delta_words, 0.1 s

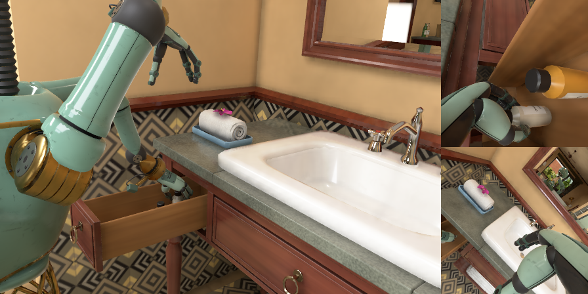R -93 150 848, 0 100 0, 80 0 60, 81, tips 13 -10 103, 18 89 104, 3 90 105. L -102 546 1083, 8 87 49, -99 0 15, 25, tips 13 -21 104, 18 -59 105, 4 -57 105. Camera 607, 2 33 94, 100 -5 0

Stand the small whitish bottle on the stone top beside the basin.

R right 0 tipaway 0 L left 12 up 21 near 4 close 15t503475492i499518495m500508498
